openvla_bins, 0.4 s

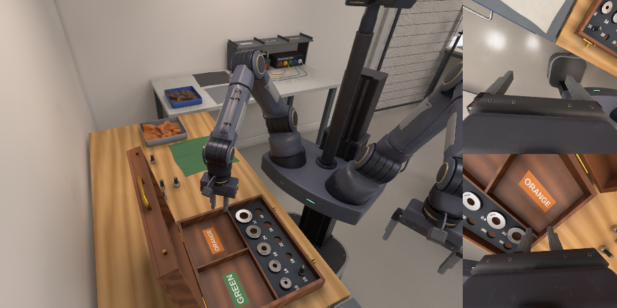R -39 172 888, -2 80 60, -96 -18 20, 31. L 427 226 629, -2 80 60, -70 -44 56, 110. Base. Camera 772, 2 -80 -60

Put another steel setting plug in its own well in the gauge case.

70 102 163 128 128 128 78 128 128 128 128 128 128 255 128 128 128
